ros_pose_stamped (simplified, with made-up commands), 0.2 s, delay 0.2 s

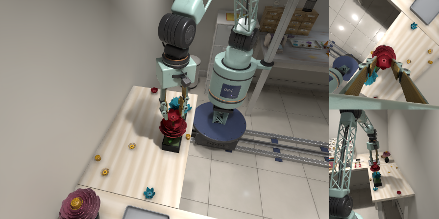R 725 -304 222, 0 0 -100, 51 -86 0, 57. Base. Camera 1278 -208 788, -69 -17 -70, -23 97 0
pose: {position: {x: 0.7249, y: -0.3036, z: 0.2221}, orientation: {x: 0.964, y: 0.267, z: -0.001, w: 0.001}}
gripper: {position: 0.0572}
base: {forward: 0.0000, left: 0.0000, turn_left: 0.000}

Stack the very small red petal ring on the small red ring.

pose: {position: {x: 0.7244, y: -0.3033, z: 0.2198}, orientation: {x: 0.963, y: 0.269, z: -0.001, w: 0.001}}
gripper: {position: 0.0523}
